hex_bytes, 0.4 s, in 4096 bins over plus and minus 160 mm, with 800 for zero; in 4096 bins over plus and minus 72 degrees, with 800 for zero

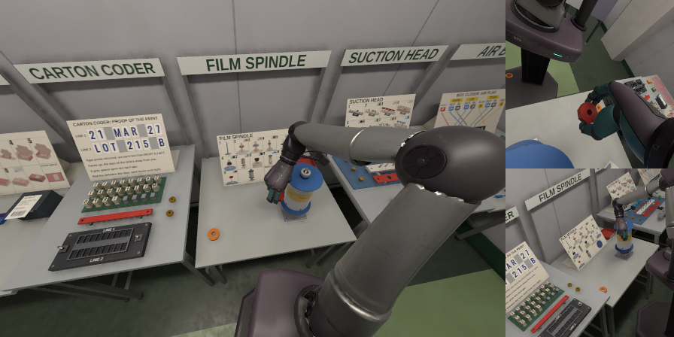R 96 532 345, 1 100 0, -62 1 -78, 38, tips 15 20 124, 24 73 125, 6 73 125, -10 43 56, -22 42 51. Base. Head 13 48. Camera 826, 0 74 67, 100 0 0

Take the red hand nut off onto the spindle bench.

70FA0FC0B7F87FF820C3C7FE7E081580480D8097FB80D80C800800800800800800800800800800800
